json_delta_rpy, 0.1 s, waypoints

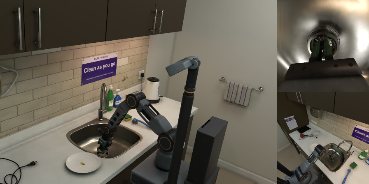R 572 -26 804, 29 -1 -96, -5 -100 0, 12. Camera -461 1254 1888, 49 -80 -36, -82 -56 11

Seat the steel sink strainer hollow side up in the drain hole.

{"arm": {"position": {"x": 2.3, "y": 0.4, "z": -10.7}, "grip": 0.08}}
